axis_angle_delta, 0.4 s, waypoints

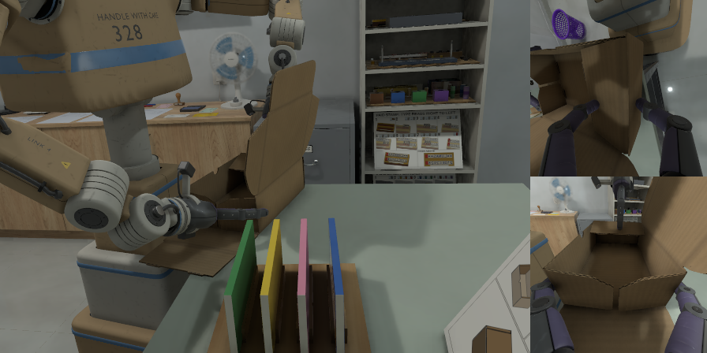R 322 -157 841, 10 95 -31, 100 -10 0, 126, tips 0 -90 136, 0 83 140. L 343 56 864, -4 -43 -90, 8 90 -44, 53, tips 0 33 146, 0 -37 147. Base. Camera 683 -842 1169, -35 88 -33, 94 34 -7

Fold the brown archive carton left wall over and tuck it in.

right position: 0.0 0.1 -0.1; rotation: -0.62 0.75 0.25 0.2; thumb: 0.0 0.5 0.3; index: 0.0 -0.7 0.3
left position: -0.2 0.4 -0.3; rotation: 1.00 -0.06 0.00 5.5; gripper: 3.7; thumb: 0.0 0.0 0.0; index: 0.0 0.7 -0.1
base: 0.0 0.0 0.0
